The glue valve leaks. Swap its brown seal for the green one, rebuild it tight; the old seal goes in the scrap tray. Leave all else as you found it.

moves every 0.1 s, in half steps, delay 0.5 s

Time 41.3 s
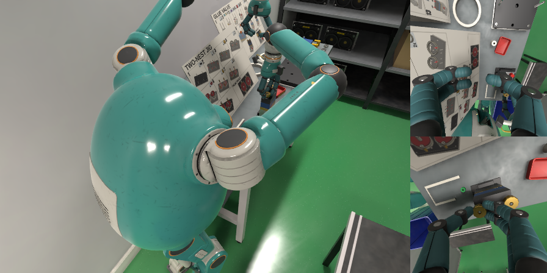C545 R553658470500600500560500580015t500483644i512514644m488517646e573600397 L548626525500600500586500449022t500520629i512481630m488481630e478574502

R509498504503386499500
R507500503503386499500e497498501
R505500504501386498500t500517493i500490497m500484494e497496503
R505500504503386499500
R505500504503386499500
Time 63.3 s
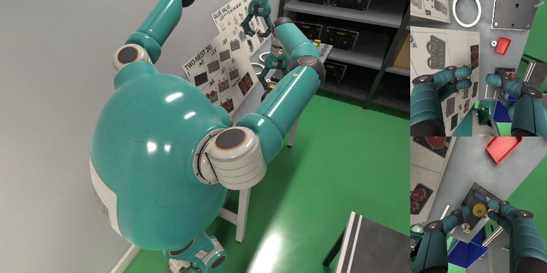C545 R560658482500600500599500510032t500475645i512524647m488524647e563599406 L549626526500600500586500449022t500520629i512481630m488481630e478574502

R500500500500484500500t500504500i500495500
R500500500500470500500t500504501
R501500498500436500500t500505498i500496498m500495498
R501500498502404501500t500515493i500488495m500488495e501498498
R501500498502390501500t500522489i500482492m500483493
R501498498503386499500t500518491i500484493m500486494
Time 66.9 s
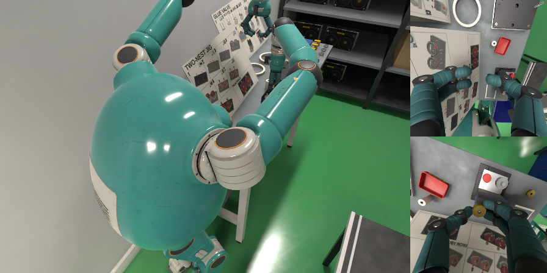C545 R561658482500600500479500402017t500482645i512516647m488516647e562602407 L548626526500600500586500449022t500520629i512481630m488481630e478574502

R498500499497610501500t500497501i500503501
R499504497497610501500
R498500499498608499500
R501498498498608499500e503492497
R498500499499608502500
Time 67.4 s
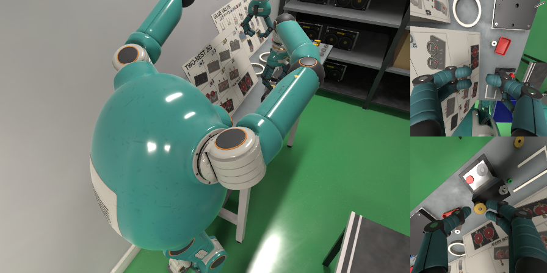C545 R562655482500600500403500474029t500477645i512523646m488522646e563599406 L549626526500600500586500449022t500520629i512481630m488481630e478574502

R498500499500610500500
R496500498497610501500
R498500499497608501500e498492499
R498500499498608499500
R500498500500608500500
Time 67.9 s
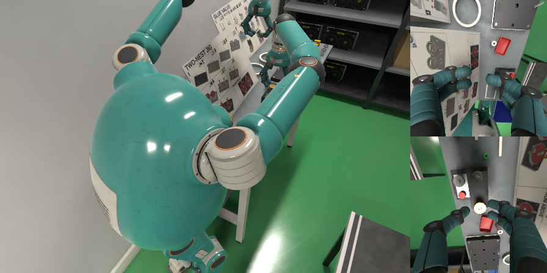C545 R562655481500600500421500561032t500475645i512524647m488524646e563599406 L549626526499600500586500449022t500520629i512481630m488481630e478574502

R500500500499610502500
R497500501499610502500e497494501
R497500501497610501500
R499498502498608499500
R499502502498608499500
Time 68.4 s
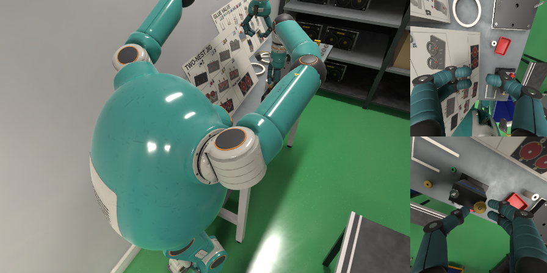C545 R561655481500600500512500599032t500475645i512524647m488524646e563598406 L549626526500600500586500449022t500520629i512481630m488481630e478574502

R499500502499608502500e497492501
R499500502499608502500
R499500502498610499500
R499508502498610499500
R501510503498608499500
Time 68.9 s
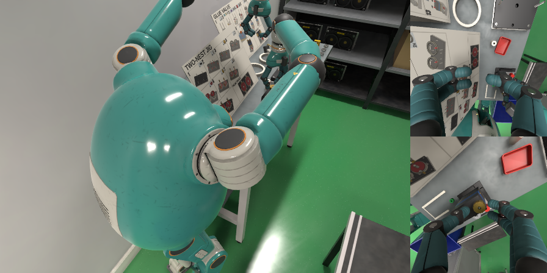C545 R561655481500600500591500540032t500475645i512524647m488524646e563597406 L548626525500600500586500449022t500520629i512481630m488481630e478574502

R502512501499608502500e500498500
R502512501499602502500e502496501
R502506501500564500500
hold
R500498500
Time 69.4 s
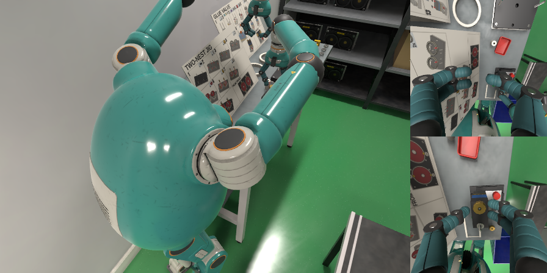C545 R560656482500600500575500434032t500475645i512524647m488524646e562597407 L549626526499600500586500449022t500520629i512481630m488481630e479574502

hold
Rt500504500i500495499m500497500
Rt500505500m500496500
R500500500500498500500i500495500
R500500500500496500500t500505500i500496500m500496500
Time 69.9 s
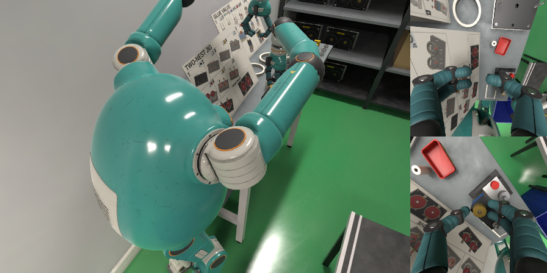C545 R561658482500600500535500406032t500475645i512524647m488524646e562596407 L549626526500600500586500449022t500520629i512481630m488481630e478574502

R500500500500494500500i500496500m500496500
R500500500500484500500m500496500
R500500500500470500500t500505498i500496499m500497499
R498500499500436500500t500512495i500491497m500493497
R499500497500404500500t500514494m500492497
R499500497503390499500t500513495i500490497e503500499
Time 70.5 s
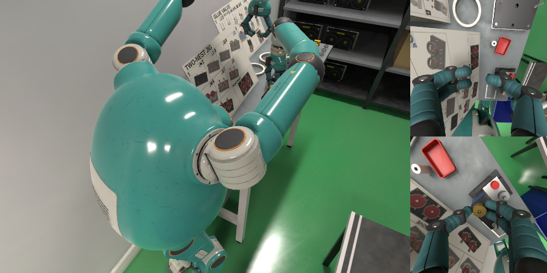C545 R561658482500600500537500407022t500480645i512519646m488520646e562596407 L549626526500600500586500449022t500520629i512481630m488481630e478574502

R499500497503386499500t500514494i500490496m500491497
R502498496503384499500t500516494i500488496m500490497
R502500496500386500500t500517493i500487495m500488496
R502500496500386500500e503500499
R502500496503386499500m500489496
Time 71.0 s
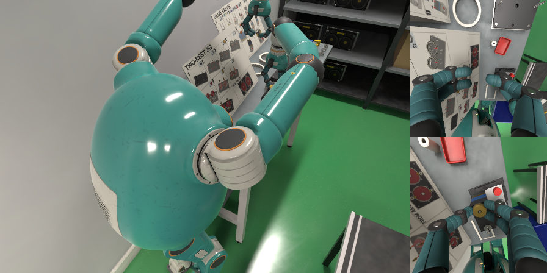C545 R560658482500600500575500434017t500483645i512517646m488517646e562598407 L549626526500600500586500449022t500520629i512481630m488481630e478574502

R503498497503386499500t500516494i500488496m500490497
R503498499500386500500t500515494
R503500499500386500500e500500500
R503500499503386499500t500514494i500489496m500491497
R504500500503386499500t500513495i500490496
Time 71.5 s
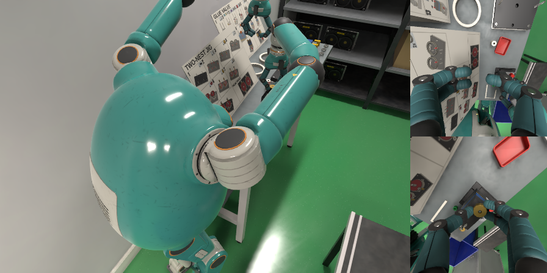C545 R560658482500600500589500546016t500483645i512516646m488516646e563599406 L548626526500600500586500449022t500520629i512481630m488481630e478574502

R504500500502386501500t500512495
R504500502500386500500m500492497e495500502
R502500501501386498500t500511496i500490497
R502500501503386499500
R502500501502386501500
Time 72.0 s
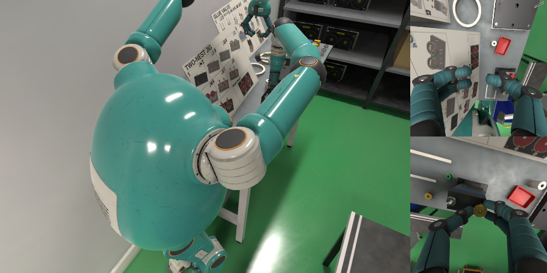C545 R561658481500600500512500599016t500483645i512517646m488517646e564599406 L548626526499600500586500449022t500520629i512481630m488481630e478575502

R501500503500386500500e492500503
R499500502501386498500
R499500502503384499500
R499500502502384501500
R499500502502386501500e497498503
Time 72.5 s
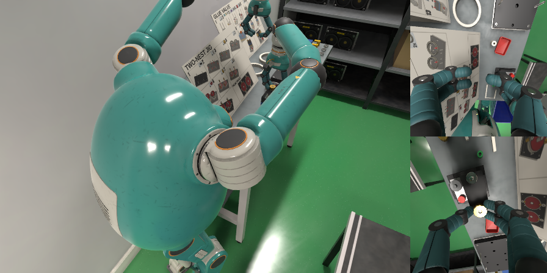C545 R561658481500600500418500558017t500483645i512517646m488517646e564601406 L548626526500600500586500449022t500520629i512481630m488481630e478574502

R497500501503386499500
R498500499503386499500t500510496i500492497m500492498
R498500499501394498500
R498500499501434498500m500493498
R500500500500476500500
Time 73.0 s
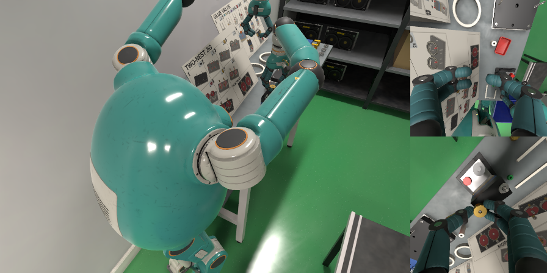C545 R561658482500600500411500455017t500483645i512517646m488517646e563602407 L549626526499600500586500449022t500520629i512481630m488481630e478574502

Rt500509497i500494498m500495498
Rt500508497i500495498
Rt500505498i500497499m500497499
R501500498500498500500t500502500i500499500m500499500
R501500498500506500500t500499500i500501500m500501500
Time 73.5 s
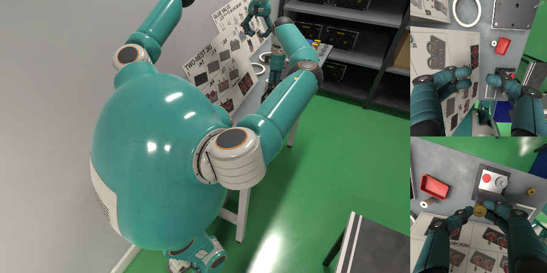C545 R561658482500600500482500402017t500483645i512516646m488517646e563602407 L549626526500600500586500449022t500520629i512481630m488481630e478574502

R501494498500544500500t500498500i500502500m500502500e500490500
R503490499499586502500t500497500i500503500m500503500
R503486499499604502500t500496500i500504500m500504500
R501488498497608501500t500495500i500505500m500505500
R500492500498610499500m500503500e500488500
R500496500498610499500i500503500
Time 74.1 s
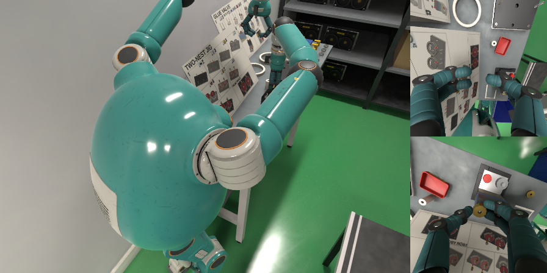C545 R561658482500600500478500402020t500481646i512517646m488518646e563601407 L549626526500600500586500449022t500520629i512481630m488481630e478574502

R501498498497608501500m500501500
R501500498499608502500
R499502497499608502500e503496497
R499500497497608501500
R498498499498608499500
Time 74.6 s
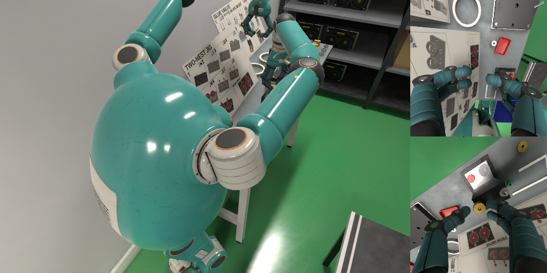C545 R561655482500600500411500455030t500476646i512522646m488523646e563599406 L549626526500600500586500449022t500520629i512481630m488481630e478574502

R498502499498610499500
R498500499499610502500e503494499
R498500499499608502500
R498500499497608501500
R497500501497608501500
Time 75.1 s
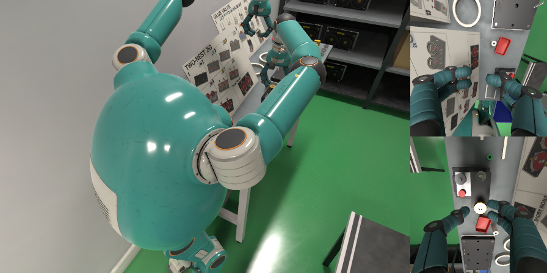C545 R562655481500600500415500553032t500475646i512524646m488524646e563599406 L549626525500600500586500449022t500520629i512481630m488481630e478574502

R497500501498610499500e500492500
R497500501498610499500
R500500500500610500500
R499498502500608500500
R499500502499608502500e495492502
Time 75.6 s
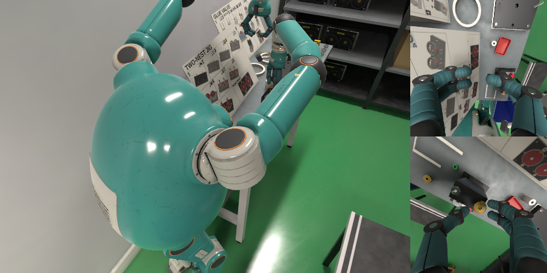C545 R561655481500600500502500600032t500475646i512524646m488524646e563598406 L549626525500600500586500449022t500520629i512481630m488481630e478574502

R499500502497608501500
R501498503497610501500
R499504502499608502500
R499506502500608500500e500496500
R502510501498610499500
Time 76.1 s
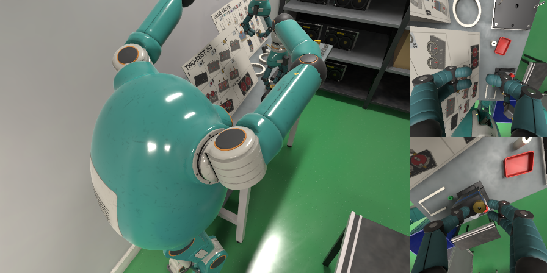C545 R561655481500600500587500550032t500475646i512524646m488524646e563597406 L549626526500600500586500449022t500520629i512481630m488481630e478574502

R500512500497610501500
R502516501497602501500
R502508501500562500500e502496501
R500502500500522500500
hold
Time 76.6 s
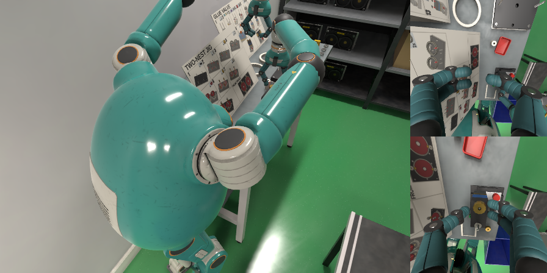C545 R561656482500600500582500442032t500475646i512524646m488524646e562596407 L549626526500600500586500449022t500520629i512481630m488481630e478574502

hold
R500500500500498500500t500505500i500496500m500496500
R502500501500496500500i500495500
R500500500500496500500t500505500m500496500
R500500500500494500500t500505500i500495500m500496500
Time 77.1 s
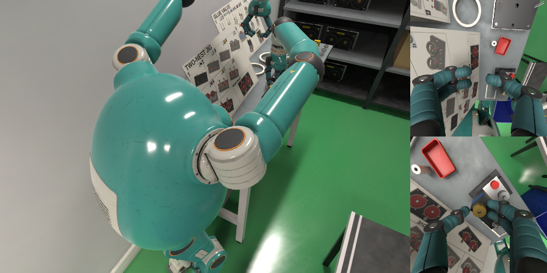C545 R561658482500600500535500406032t500475646i512524646m488524646e562596407 L549626526499600500586500449022t500520629i512481630m488481630e479574502

R500500500501484498500i500496500m500496500
R500500500501470498500t500506498i500496499m500497499
R498500499500436500500t500514494i500490496m500491497
R499500497502404501500t500521490i500485494m500486494
R499500497502390501500t500517492i500488495m500488495e505502498
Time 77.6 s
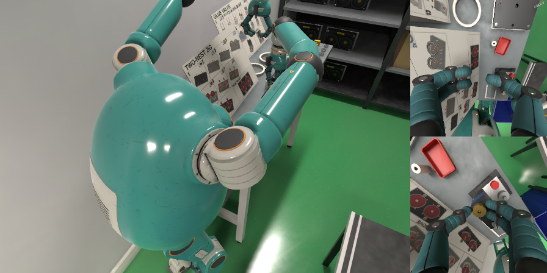C545 R561658482500600500537500407024t500480646i512520646m488521646e562596407 L549626526500600500586500449022t500520629i512481630m488481630e478574502

R499500497503386499500i500488496m500488496
R501498498503386499500t500516493m500489497
R501498498500386500500
R501500498501386498500e501500498
R502500496503386499500
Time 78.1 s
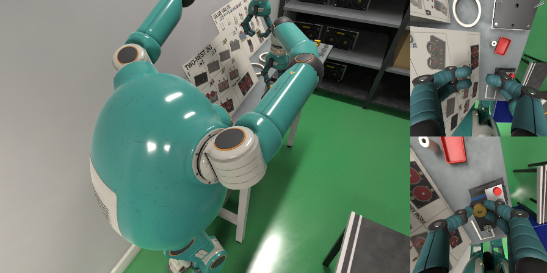C545 R560658482500600500576500435016t500483645i512516646m488517646e562597407 L549626526500600500586500449022t500520629i512481630m488481630e478574502

R503498497502386501500t500515494m500490496
R503500499500386500500i500489496
R503500499501384498500t500514495e500500500
R503500499503384499500m500491497
R503500499502386501500
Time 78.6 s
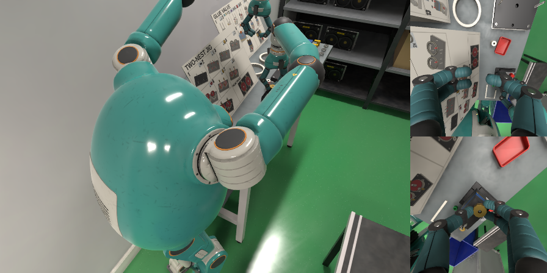C545 R560658482500600500593500536016t500483645i512516646m488517646e563598406 L549626526500600500586500449022t500520629i512481630m488481630e478574502

R503500499500388500500t500513495i500490496e499502502
R502500501501386498500t500512495m500491497
R502500501503386499500
R502500501502386501500t500511496i500491497m500492497
R502500501500386500500e494498504
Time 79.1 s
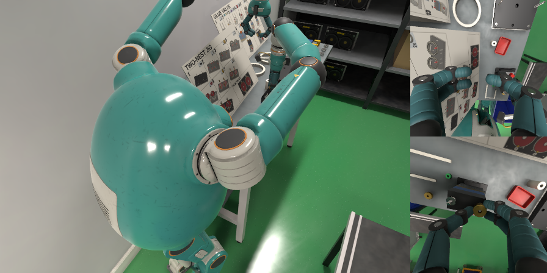C545 R561658481500600500512500599016t500483645i512516646m488517646e564599406 L548626526500600500586500449022t500520629i512481630m488481630e478574502

R501500503501386498500
R501500503503384499500
R500500500502384501500
R499500502500386500500e495498502
R499500502501386498500
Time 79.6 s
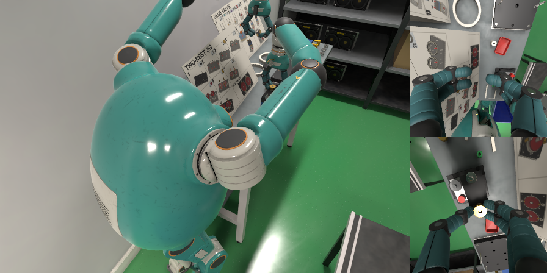C545 R561658481500600500419500558016t500484645i512517646m488517646e564601406 L549626526500600500586500449022t500520629i512481630m488481630e478574502

R498500499503386499500
R498500499502386501500
R500500500500394500500
R500500500501434498500
R501500498500476500500t500510496i500492497e502494496
